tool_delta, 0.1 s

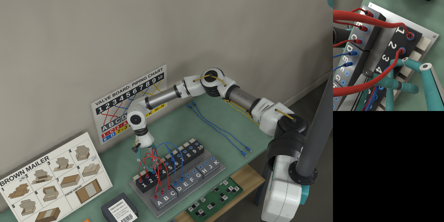R -84 1481 984, 23 92 -32, -54 39 75, 38, tips 0 54 154, 8 6 201, -9 9 200. Base. Camera 1565, -1 74 67, 100 2 0

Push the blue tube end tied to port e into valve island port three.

R500502502500500500518t500500500i514508500m489506499 B500500500
